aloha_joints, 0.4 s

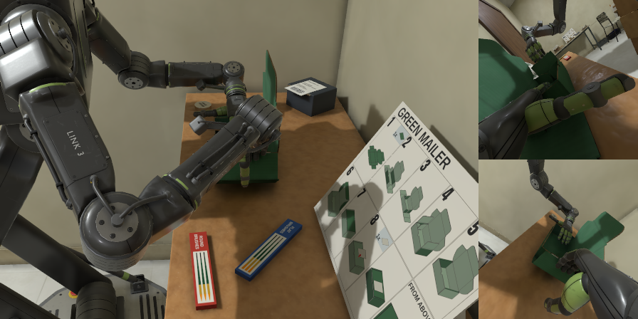R joints 25 51 -27 113 88 -72 -42, 396 -179 911, 3 13 -99, 21 97 13, 62, tips 15 8 124, 21 85 126, 4 85 125, -12 86 122, -28 88 109. L joints 28 24 -21 68 90 -86 -89, 455 140 789, -3 -37 -93, 9 92 -37, 96, tips 123 -4 34, 27 -144 97, 4 -154 102, -18 -145 97, -37 -116 93. Torso joints 443. Base. Camera 188 -946 1422, 21 83 -52, 97 -24 2
[0.489, 0.427, -0.371, 1.194, 1.566, -1.508, -1.559, 1.00, 0.123, -0.004, 0.034, 0.027, -0.144, 0.097, 0.004, -0.154, 0.102, -0.018, -0.145, 0.097, -0.037, -0.116, 0.093, 0.436, 0.896, -0.475, 1.976, 1.530, -1.252, -0.732, 0.65, 0.015, 0.008, 0.124, 0.021, 0.085, 0.126, 0.004, 0.085, 0.125, -0.012, 0.086, 0.122, -0.028, 0.088, 0.109, 0.443, 0.000, 0.000, 0.000]

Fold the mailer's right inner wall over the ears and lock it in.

[0.484, 0.424, -0.373, 1.179, 1.564, -1.507, -1.569, 1.00, 0.123, -0.004, 0.033, 0.026, -0.143, 0.096, 0.004, -0.154, 0.102, -0.017, -0.145, 0.097, -0.047, -0.126, 0.080, 0.451, 0.793, -0.512, 1.958, 1.488, -1.200, -0.710, 0.66, 0.015, 0.008, 0.124, 0.021, 0.085, 0.126, 0.004, 0.086, 0.125, -0.012, 0.087, 0.121, -0.028, 0.089, 0.109, 0.442, 0.000, 0.000, 0.000]
